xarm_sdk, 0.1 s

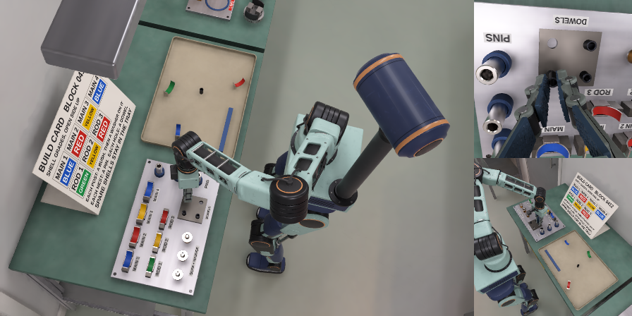R 385 209 67, -5 12 -99, -33 94 13, 13. Base. Camera 256 789 1641, 0 -43 -90, -97 -21 10
arm.set_servo_cartesian([385.0, 209.0, 66.6, 172.4, -0.2, -160.8])
arm.set_gripper_position(80)
base.move(0.0, 0.0, 0.0)

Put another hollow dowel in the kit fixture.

arm.set_servo_cartesian([385.0, 209.0, 64.6, 172.4, -0.2, -160.7])
arm.set_gripper_position(0)
base.move(0.0, -0.1, 0.0)
